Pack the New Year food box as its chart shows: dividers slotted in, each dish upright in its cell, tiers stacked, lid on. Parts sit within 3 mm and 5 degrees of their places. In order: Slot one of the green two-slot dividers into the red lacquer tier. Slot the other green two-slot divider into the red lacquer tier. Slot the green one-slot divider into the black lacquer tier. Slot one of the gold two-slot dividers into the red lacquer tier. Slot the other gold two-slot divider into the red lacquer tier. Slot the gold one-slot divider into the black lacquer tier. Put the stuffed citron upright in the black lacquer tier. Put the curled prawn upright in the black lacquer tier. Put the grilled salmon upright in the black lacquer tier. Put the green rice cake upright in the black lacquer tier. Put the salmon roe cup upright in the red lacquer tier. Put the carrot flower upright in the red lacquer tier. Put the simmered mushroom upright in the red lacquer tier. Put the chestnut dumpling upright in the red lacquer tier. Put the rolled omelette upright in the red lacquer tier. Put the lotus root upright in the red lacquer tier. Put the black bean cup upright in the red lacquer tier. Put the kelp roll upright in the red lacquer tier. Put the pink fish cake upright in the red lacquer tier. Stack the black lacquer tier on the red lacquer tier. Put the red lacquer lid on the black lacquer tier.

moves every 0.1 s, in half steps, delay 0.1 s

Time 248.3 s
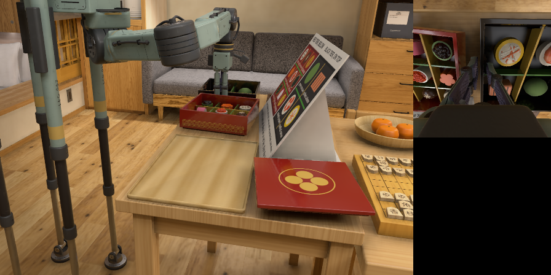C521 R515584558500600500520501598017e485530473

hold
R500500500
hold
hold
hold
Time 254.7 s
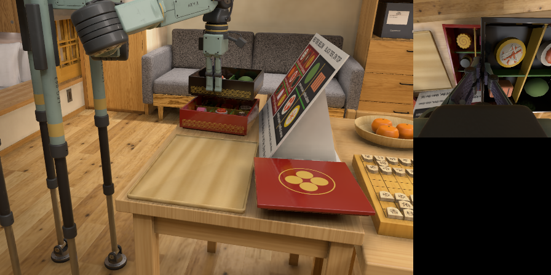C521 R508566518500600502529498596006e443523456

R493502468
R494500475e473498498
R496498479e473484502
R497496486e476480504
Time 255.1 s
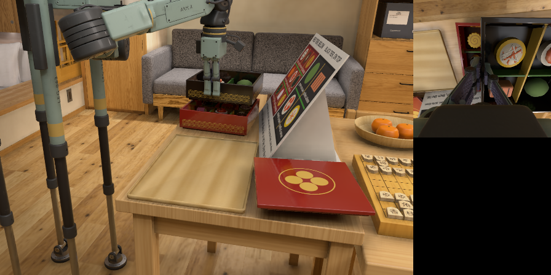C521 R507567512500600502529498596006e437522455

R498496492e481484505
R499494497
hold
hold
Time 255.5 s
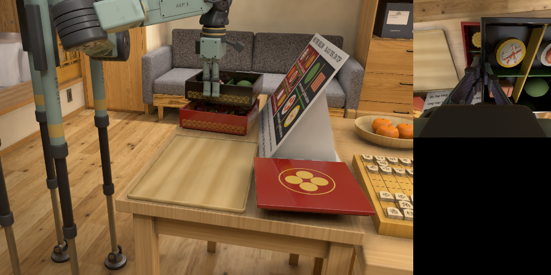C521 R506567510500600502529498596006e435520455

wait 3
R500496500
hold
hold
R499496497
R497496493
R496498488
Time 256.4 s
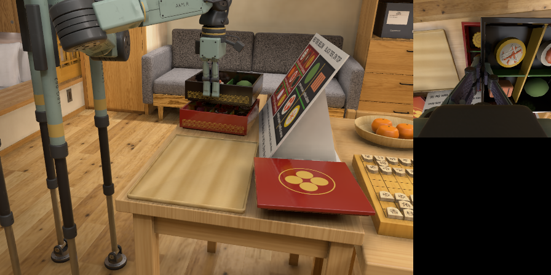C521 R506567510500600502529498596006e434520455

R493500484
R492500481
R492500479
R493500477504502498500
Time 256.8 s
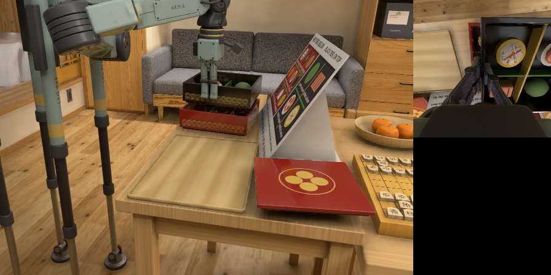C521 R504567506500600502529498596006e431522455

R493502477e477506500
R493504480
R495504485
R496504491
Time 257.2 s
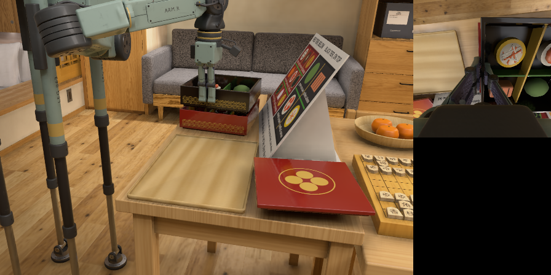C521 R503569501500600502529498596006e426524454

R498502496
hold
R500496500
hold
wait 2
